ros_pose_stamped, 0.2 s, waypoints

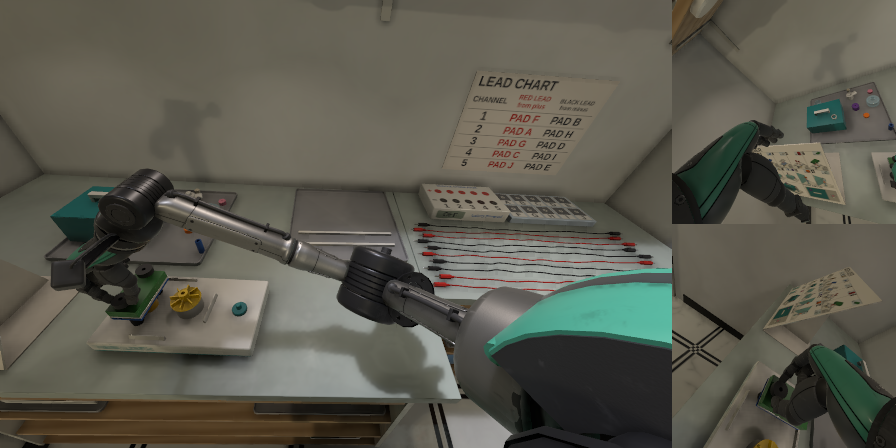R 512 121 927, 0 1 -100, 51 86 1, 11, tips 15 28 124, 16 64 125, 6 44 63, -10 42 56, -22 41 51. L 590 287 1250, 0 0 -100, -100 -1 0, 96, tips 15 12 123, 21 -106 124, 4 -106 125, -13 -107 122, -28 -104 102. Base. Head -31 33. Camera 131 -45 1307, 65 -43 -63, -50 -86 6
right_pose: {position: {x: 0.5124, y: 0.1214, z: 0.9270}, orientation: {x: -0.267, y: -0.964, z: -0.004, w: 0.001}}
right_gripper: {position: 0.0113}
right_thumb: {thumb_x: 0.0151, thumb_y: 0.0279, thumb_z: 0.1241}
right_index: {index_x: 0.0158, index_y: 0.0640, index_z: 0.1250}
right_middle: {middle_x: 0.0064, middle_y: 0.0444, middle_z: 0.0633}
right_ring: {ring_x: -0.0104, ring_y: 0.0421, ring_z: 0.0561}
right_little: {little_x: -0.0216, little_y: 0.0412, little_z: 0.0514}
left_pose: {position: {x: 0.5901, y: 0.2866, z: 1.2500}, orientation: {x: 0.709, y: -0.705, z: -0.002, w: 0.001}}
left_gripper: {position: 0.0960}
left_thumb: {thumb_x: 0.0151, thumb_y: 0.0120, thumb_z: 0.1231}
left_index: {index_x: 0.0211, index_y: -0.1057, index_z: 0.1242}
left_middle: {middle_x: 0.0040, middle_y: -0.1062, middle_z: 0.1253}
left_ring: {ring_x: -0.0125, ring_y: -0.1069, ring_z: 0.1215}
left_little: {little_x: -0.0281, little_y: -0.1044, little_z: 0.1022}
base: {forward: 0.0000, left: 0.0000, turn_left: 0.000}
head: {pan: -0.533, tilt: 0.579}

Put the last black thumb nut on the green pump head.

right_pose: {position: {x: 0.5124, y: 0.1216, z: 0.9266}, orientation: {x: -0.267, y: -0.964, z: -0.005, w: 0.001}}
right_gripper: {position: 0.0095}
right_thumb: {thumb_x: 0.0151, thumb_y: 0.0278, thumb_z: 0.1241}
right_index: {index_x: 0.0158, index_y: 0.0641, index_z: 0.1251}
right_middle: {middle_x: 0.0064, middle_y: 0.0445, middle_z: 0.0633}
right_ring: {ring_x: -0.0102, ring_y: 0.0420, ring_z: 0.0564}
right_little: {little_x: -0.0211, little_y: 0.0412, little_z: 0.0514}
left_pose: {position: {x: 0.5901, y: 0.2865, z: 1.2502}, orientation: {x: 0.709, y: -0.705, z: -0.002, w: 0.001}}
